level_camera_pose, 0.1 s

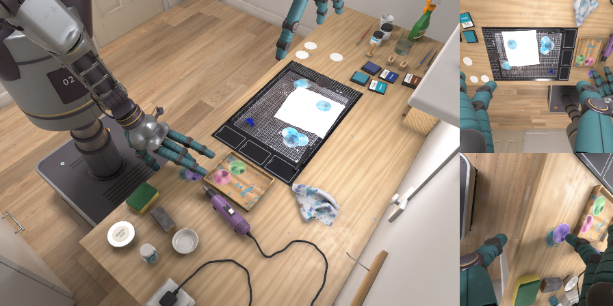R -208 968 637, 41 90 -14, 86 -43 -29, 151, tips 0 -91 232, 37 164 206, 0 88 235, -37 164 207. L 228 578 877, 0 100 0, -63 0 -78, 202, tips 0 119 232, 37 -164 207, 0 -117 234, -37 -164 207. Camera 976, 0 81 58, 100 0 0
R448742409541590486586457471151t500500500i500500500m500500500r500500500 L557644469500600500437500422202t500500500i500500500m500500500r500500500

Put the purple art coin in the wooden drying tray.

hold
